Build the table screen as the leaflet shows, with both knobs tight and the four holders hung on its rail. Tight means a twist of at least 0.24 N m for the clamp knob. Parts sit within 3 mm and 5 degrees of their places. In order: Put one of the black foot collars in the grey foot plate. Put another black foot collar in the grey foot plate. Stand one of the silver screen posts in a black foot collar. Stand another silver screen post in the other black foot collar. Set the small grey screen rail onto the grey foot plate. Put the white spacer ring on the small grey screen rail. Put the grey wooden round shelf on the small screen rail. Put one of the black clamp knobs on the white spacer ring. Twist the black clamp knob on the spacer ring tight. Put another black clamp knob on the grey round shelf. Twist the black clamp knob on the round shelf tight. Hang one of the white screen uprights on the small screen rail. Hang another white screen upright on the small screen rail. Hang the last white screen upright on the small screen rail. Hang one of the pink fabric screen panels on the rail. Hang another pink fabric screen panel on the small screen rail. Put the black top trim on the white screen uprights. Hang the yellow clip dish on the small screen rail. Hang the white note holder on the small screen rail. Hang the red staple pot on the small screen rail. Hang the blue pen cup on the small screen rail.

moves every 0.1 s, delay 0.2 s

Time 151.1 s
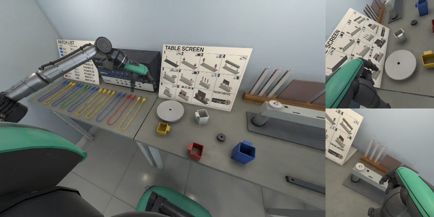C548 R612558290484598507539500592041t515508624i515585626m506544574r490541566l479539560e617531182 L470580360500600500402500480068t515511623i515399625m506456574r490460566l479461560e389540296 E525538

R468504517501497501500l500500501 L502506499498491498500i500503500
R467505517501497500500t500497500 L502506499497491497500t500497498
R467505518500497500500 L501506499497491497500t500503499i500503500
R467505518500497501500 L502506499498490497500t500497500i500507500m500500499r500499499l500500499
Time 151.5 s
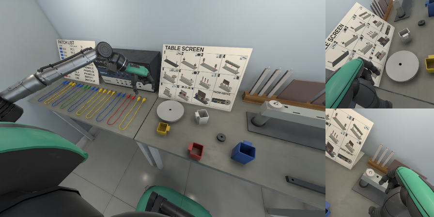C548 R599559297482598507535500594038t515511624i515583626m506544575r490540566l479539559e619541192 L471582359503600496405502468046t515496625i515414625m506456574r490460566l479461560e388540294 E525538

R467505519 L502506499498490498500t500496500i500500501m500500501r500499500
R467505518500498501500 L502506499498491498500i500498500m500500501
R467506518501497501500 L502506499498491497500t501500500i500498500
R468506518501497500500 L502506499498491497500t500498500i500499500
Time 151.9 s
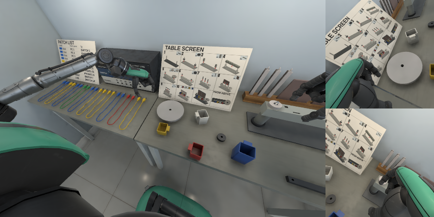C548 R585561304481598506532500595039t515510624i515584626m506544575r490540566l479539560e619549206 L472585358508599493411504455041t515494625i515419626m506456574r490460566l478461559e387538293 E525538

R469506519501497500500 L502506498497491497500i500499500l500500501
R470506519500497501500e491507530 L502506499497490497500
R469506519500498501500 L503507499498490498500
R467506519501498501500 L503506499498491498500
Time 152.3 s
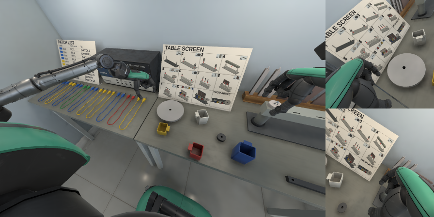C548 R574564311481598506528500596039t515510624i515584626m506544575r490540566l479539560e616555220 L472587358512599492416506445040t515492624i515416626m506456575r490459566l478461559e386537291 E525538

R464506521 L502506499497491497500l501500500
R463506524 L502507499497491497500
R462507527500499500500 L502507498498490498500
R462507528500498501500 L502507499498490498500
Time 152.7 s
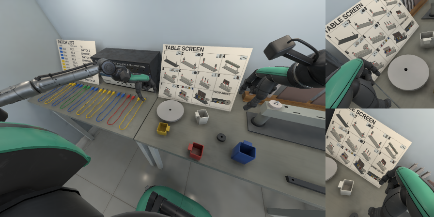C548 R559567320479598506525500597039t515510624i515584626m506544575r490540566l478539560e610558233 L474590358518598489426506433039t515491624i515416626m506456575r490459566l478461560e385536290 E525538

R463507527 L501506499498491497500r500501500
R464507527501499501500 L502507498498491497500
R465509526e476499526 L502507498498491497500
R467510523501499501500 L503507498497490498500
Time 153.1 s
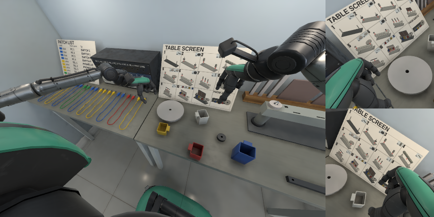C548 R545569330478597504523501597039t515510624i515584626m506544575r490540566l478539560e600559248 L475593357522597489435506424039t515491624i515416626m506456575r490459566l479461560e385536290 E525538

R469511520 L502506498497490498500
R473512518501499501500 L503506498498491498500
R479513517501498501500 L502506499498491497500
R484514513 L503506499498491497500
